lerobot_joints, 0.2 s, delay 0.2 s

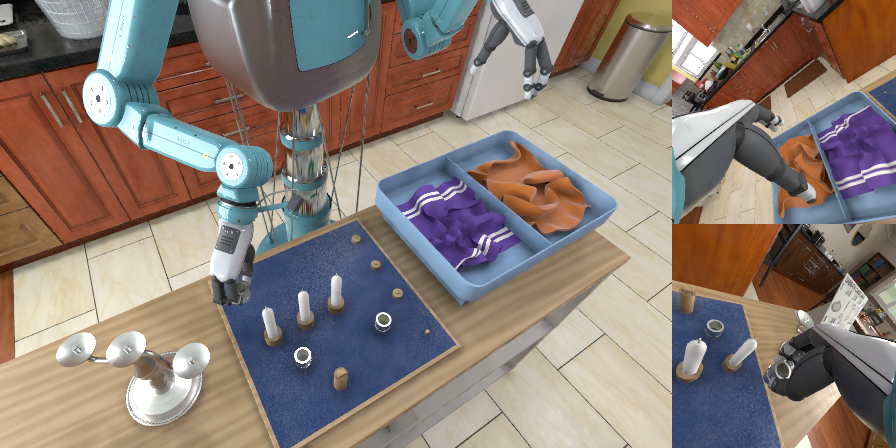R joints -9 35 -8 109 -4 -85 84, 340 -431 133, 0 0 -100, 43 -90 0, 20, tips 15 31 124, 24 65 125, 6 65 125. L joints 30 1 -21 123 -3 -114 20, 448 126 372, 0 0 -100, -100 0 0, 96, tips 15 12 123, 21 -106 124, 4 -106 125. Torso joints 480. Base. Camera 702 -559 713, -46 46 -75, 69 72 2
{"right_j1.pos": -9.3, "right_j2.pos": 35.4, "right_j3.pos": -8.4, "right_j4.pos": 109.0, "right_j5.pos": -4.3, "right_j6.pos": -85.4, "right_j7.pos": 83.6, "right_grip.pos": 21, "right_thumb_x.pos": 15.0, "right_thumb_y.pos": 30.6, "right_thumb_z.pos": 123.5, "right_index_x.pos": 24.0, "right_index_y.pos": 65.5, "right_index_z.pos": 124.8, "right_middle_x.pos": 6.1, "right_middle_y.pos": 65.3, "right_middle_z.pos": 124.6, "left_j1.pos": 29.9, "left_j2.pos": 0.9, "left_j3.pos": -21.4, "left_j4.pos": 122.6, "left_j5.pos": -2.5, "left_j6.pos": -114.0, "left_j7.pos": 20.3, "left_grip.pos": 100, "left_thumb_x.pos": 15.1, "left_thumb_y.pos": 12.0, "left_thumb_z.pos": 123.1, "left_index_x.pos": 21.2, "left_index_y.pos": -105.7, "left_index_z.pos": 124.2, "left_middle_x.pos": 4.1, "left_middle_y.pos": -106.2, "left_middle_z.pos": 125.3, "t1.pos": 479.9, "forward.pos": 0.0, "left.pos": 0.0, "turn_left.pos": 0.0}

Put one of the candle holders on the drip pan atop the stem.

{"right_j1.pos": -27.8, "right_j2.pos": 55.8, "right_j3.pos": 13.1, "right_j4.pos": 115.6, "right_j5.pos": 21.8, "right_j6.pos": -66.5, "right_j7.pos": 63.7, "right_grip.pos": 4, "right_thumb_x.pos": 18.6, "right_thumb_y.pos": 60.0, "right_thumb_z.pos": 111.1, "right_index_x.pos": 21.5, "right_index_y.pos": 49.5, "right_index_z.pos": 119.3, "right_middle_x.pos": 5.5, "right_middle_y.pos": 50.9, "right_middle_z.pos": 118.1, "left_j1.pos": 30.0, "left_j2.pos": 0.9, "left_j3.pos": -21.4, "left_j4.pos": 122.5, "left_j5.pos": -2.6, "left_j6.pos": -114.0, "left_j7.pos": 20.3, "left_grip.pos": 100, "left_thumb_x.pos": 15.1, "left_thumb_y.pos": 12.0, "left_thumb_z.pos": 123.1, "left_index_x.pos": 21.2, "left_index_y.pos": -105.7, "left_index_z.pos": 124.2, "left_middle_x.pos": 4.1, "left_middle_y.pos": -106.2, "left_middle_z.pos": 125.3, "t1.pos": 479.9, "forward.pos": 0.0, "left.pos": 0.1, "turn_left.pos": 0.0}
